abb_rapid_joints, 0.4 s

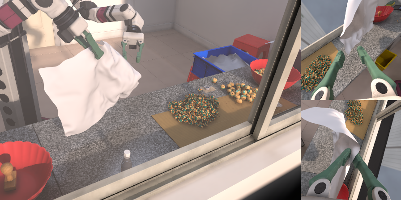R joints 33 63 99 76 -88 -37, 541 -403 1070, 53 28 -80, 77 -56 31, 1. L joints 50 -14 61 50 -68 -57, 575 -137 943, 21 -89 -41, -97 -23 0, 36. Torso joints 757. Camera 845 -1125 1433, -15 82 -56, 97 23 8
T_ROB_R: MoveAbsJ [33.3,63.3,98.6,75.9,-88.2,-37.3], vmax, fine, tool0;
T_ROB_R: g_MoveTo 1.4;
T_ROB_L: MoveAbsJ [49.8,-13.5,61.2,50.0,-68.3,-57.0], vmax, fine, tool0;
T_ROB_L: g_MoveTo 35.9;
Set_torso [757.2];

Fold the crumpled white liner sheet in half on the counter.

T_ROB_R: g_MoveTo 0.5;
